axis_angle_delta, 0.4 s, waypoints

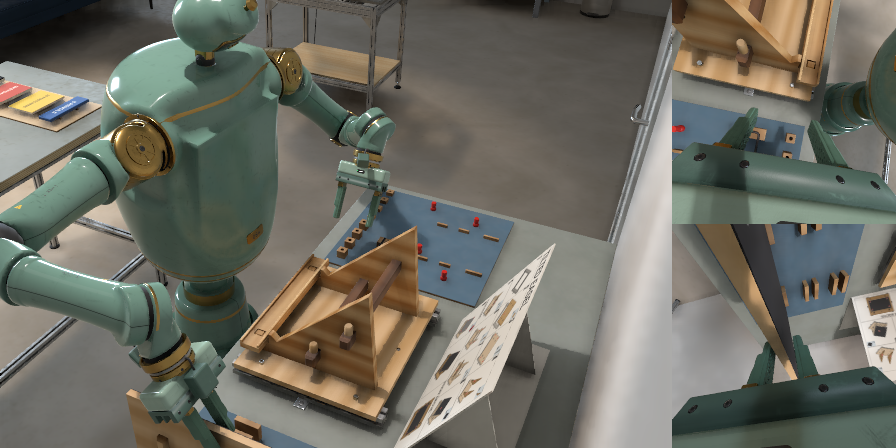R 474 -546 245, 49 4 -87, -7 100 0, 26. L 307 163 143, 4 -50 -87, -100 -8 0, 70. Base. Camera 914 -1027 1037, -40 72 -56, 87 49 2

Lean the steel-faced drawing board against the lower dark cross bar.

right position: 1.0 0.0 -1.9; rotation: -0.70 -0.53 -0.49 0.1
base: 0.0 0.0 0.0
